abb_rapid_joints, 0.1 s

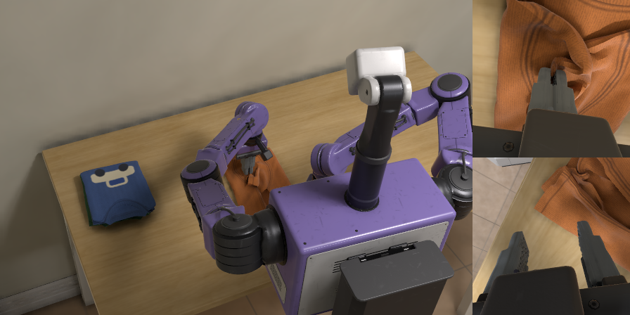R joints 100 32 68 133 -70 -85 -13, 300 -60 127, 0 0 -100, 66 75 0, 54. L joints 69 5 100 50 -82 -98 78, 601 34 38, 2 1 -100, 6 -100 -1, 4. Torso joints 790. Base. Camera -710 537 1466, 67 -24 -70, -31 -95 3
T_ROB_R: MoveAbsJ [100.4,32.5,68.0,133.5,-69.9,-85.4,-13.5], vmax, fine, tool0;
T_ROB_R: g_MoveTo 54.0;
T_ROB_L: MoveAbsJ [68.6,5.2,99.8,50.1,-82.5,-98.3,78.2], vmax, fine, tool0;
T_ROB_L: g_MoveTo 3.9;
Set_torso [789.8];
Set_base [0.0,0.0,0.0];

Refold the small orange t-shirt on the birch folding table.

T_ROB_L: MoveAbsJ [69.5,5.5,99.3,51.9,-82.2,-99.3,80.1], vmax, fine, tool0;
T_ROB_L: g_MoveTo 6.5;
